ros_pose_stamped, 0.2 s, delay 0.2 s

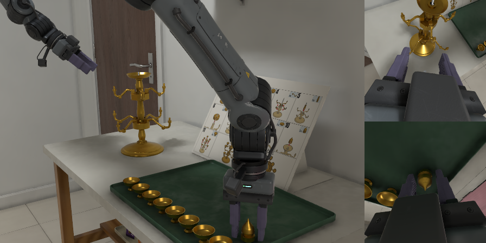R 145 -435 26, 0 0 -100, 43 -90 0, 41. L 315 313 289, 48 -60 -64, -79 -62 0, 60. Base. Camera -497 -855 450, 71 66 -25, 67 -74 -2
right_pose: {position: {x: 0.1451, y: -0.4354, z: 0.0258}, orientation: {x: -0.975, y: -0.223, z: 0.000, w: 0.000}}
right_gripper: {position: 0.0410}
left_pose: {position: {x: 0.3154, y: 0.3133, z: 0.2891}, orientation: {x: 0.816, y: -0.396, z: 0.380, w: 0.183}}
left_gripper: {position: 0.0601}
base: {forward: 0.0000, left: 0.0000, turn_left: 0.000}

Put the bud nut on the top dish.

right_pose: {position: {x: 0.1452, y: -0.4350, z: 0.0198}, orientation: {x: -0.975, y: -0.223, z: 0.000, w: 0.000}}
left_pose: {position: {x: 0.3155, y: 0.3131, z: 0.2891}, orientation: {x: 0.815, y: -0.396, z: 0.380, w: 0.183}}
